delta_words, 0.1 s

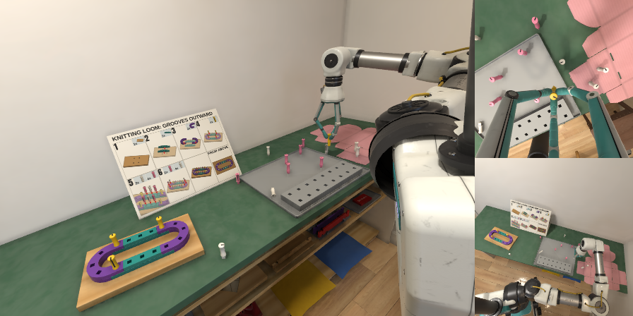R 341 355 843, 1 100 1, 91 0 -42, 7, tips 0 -11 199, 9 5 199, -8 5 199. Base. Camera 1271, -5 44 90, 99 11 0

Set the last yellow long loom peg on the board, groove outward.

R left 63 up 1 near 47 cw 5 close 7t500507498i490494496m510494496 B500500500
